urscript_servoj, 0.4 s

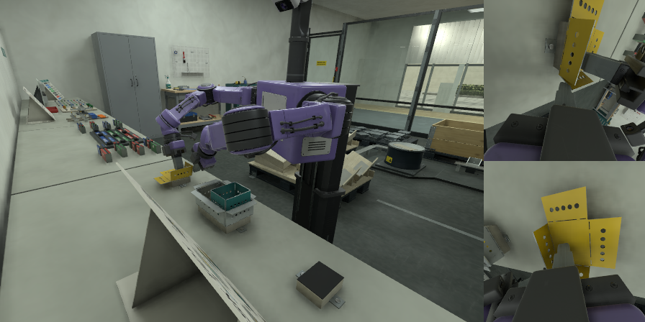R joints 92 49 75 106 -51 -76 49, 454 -115 43, -13 35 -93, 35 -86 -37, 0. L joints 92 25 71 119 -112 -43 143, 390 -105 57, 22 -63 -75, 30 -69 66, 0. Torso joints 747. Base. Camera 496 790 426, -29 -89 -35, -95 31 2
servoj([1.6116, 0.8496, 1.3013, 1.8415, -0.8947, -1.3224, 0.8586]) # right
rq_move(255) # right
servoj([1.6071, 0.4383, 1.2355, 2.0704, -1.9509, -0.7463, 2.5020]) # left
rq_move(255) # left
set_torso([0.747])
set_base([0.000, 0.000, 0.0000])

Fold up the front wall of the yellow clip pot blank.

servoj([1.5869, 0.8355, 1.2910, 1.8218, -0.9068, -1.3084, 0.8446]) # right
rq_move(254) # right
servoj([1.6144, 0.4344, 1.2331, 2.0258, -1.9262, -0.7222, 2.4563]) # left
rq_move(254) # left
set_torso([0.746])
set_base([0.000, 0.000, -0.0005])
